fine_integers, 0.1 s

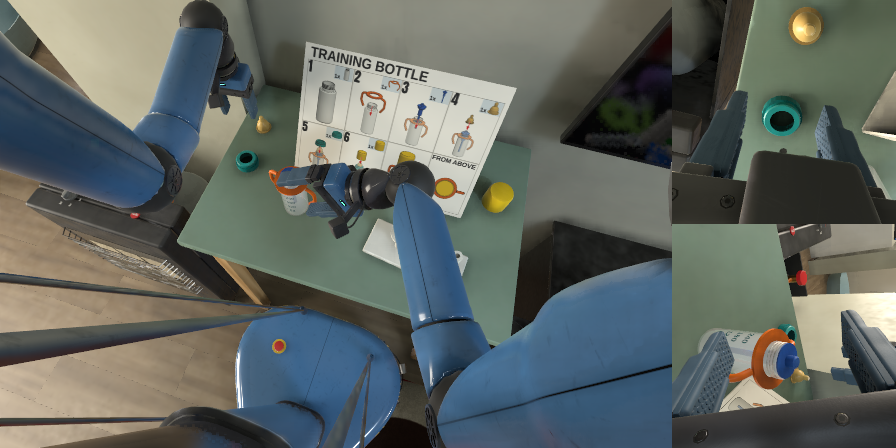R 309 87 175, -4 84 -53, 3 53 84, 86. L 501 320 128, 8 1 -100, 14 -99 0, 57. Base. Camera 11 -91 764, 40 15 -90, 33 -94 0
30904,8748,17537,-14,-27070,-14912,8594,50055,32009,12779,-31279,-2143,-1297,5701,0,0,0

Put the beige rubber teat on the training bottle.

30565,8240,17138,-1878,-26048,-15682,8894,51323,31634,12188,-31205,-2357,-1357,5401,0,-1,0
